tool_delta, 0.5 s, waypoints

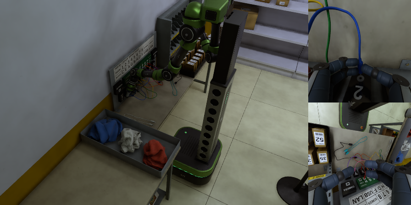R 303 1123 1999, -31 88 -35, -21 -43 -88, 22, tips 0 -20 130, 12 18 131, -12 19 130. L -181 1416 1664, -3 98 20, -58 15 -80, 4, tips 0 11 128, 12 -10 130, -12 -8 131. Base. Camera 1490, 1 67 74, 100 -1 0

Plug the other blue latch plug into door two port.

R500500500500500500499t500500500i500500500m500500500 L487502501500501503496t500495498i500507495m500506496 B500500500
